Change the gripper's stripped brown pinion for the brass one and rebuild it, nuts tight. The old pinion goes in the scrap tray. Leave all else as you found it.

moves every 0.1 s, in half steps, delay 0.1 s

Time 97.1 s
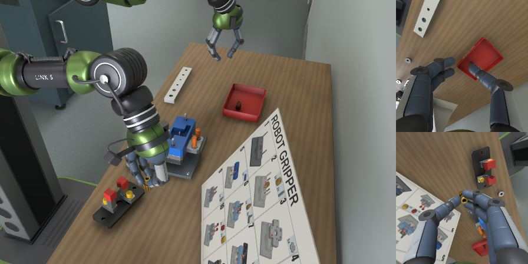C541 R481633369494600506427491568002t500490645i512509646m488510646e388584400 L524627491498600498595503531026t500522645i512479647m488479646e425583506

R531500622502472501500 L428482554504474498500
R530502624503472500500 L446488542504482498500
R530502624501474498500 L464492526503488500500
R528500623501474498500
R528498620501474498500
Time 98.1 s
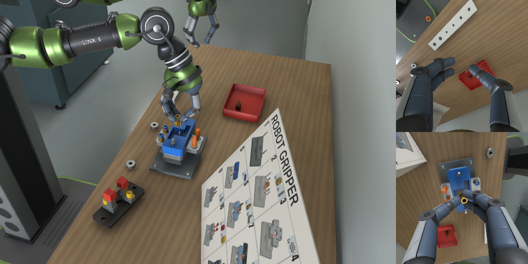C541 R495636422491600503406491533002t500490645i512509646m488510646e398581412 L509624503500600500588500548026t500522645i512479647m488479646e411586510

R498528506
R498518499
R497508498
Rt500506498i500493497
hold
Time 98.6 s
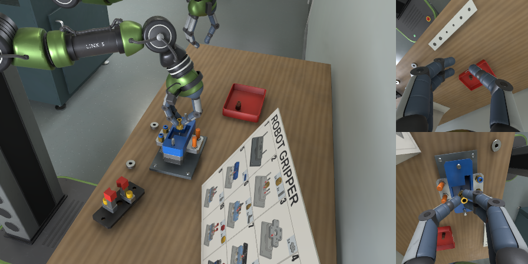C541 R495641424492600503405491531002t500490645i512509646m488510646e398581412 L509624503500600500588499548026t500522645i512479647m488479646e411586510

R498500499
hold
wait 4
R497498498
hold
L497498498
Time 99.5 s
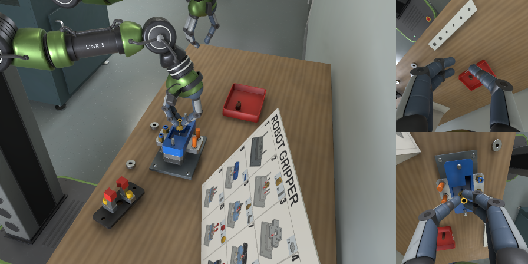C541 R495641423492600503405491531002t500490645i512509646m488510646e397582412 L509624503500600500588500548026t500522645i512479647m488479646e411586510

R497498498
hold
hold
hold
R497500500
R497506500
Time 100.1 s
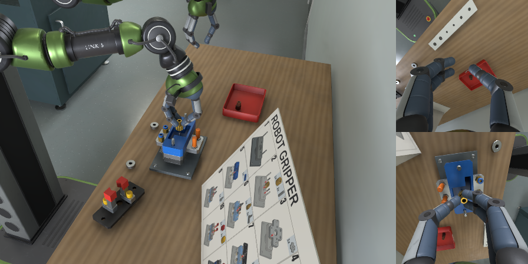C541 R495641423492600503405491531002t500490645i512509646m488510646e397582412 L509624503500600500588500548026t500522645i512479647m488479646e410586510

R497510500502500501500
R498512499
R498510499
R498512499
R498512499
